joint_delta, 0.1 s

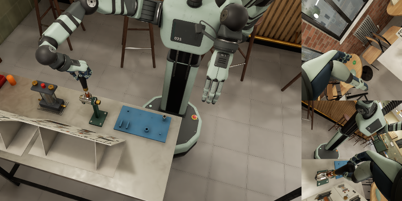R joints 130 40 8 59 -52 -107 -95, 463 -376 318, 0 0 -100, -66 75 0, 22, tips 13 21 104, 20 56 105, 4 56 105, -8 36 47. L joints 157 5 44 65 62 -44 -31, 551 112 552, 0 0 -100, -100 0 0, 81, tips 13 10 103, 18 -89 104, 3 -89 105, -11 -90 102. Torso joints 833. Base. Camera 1042 43 1126, -56 -12 -82, -27 96 4

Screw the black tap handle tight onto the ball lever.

R502500496504495503502486t502519494i499489497m500490496r500500500 B500500500
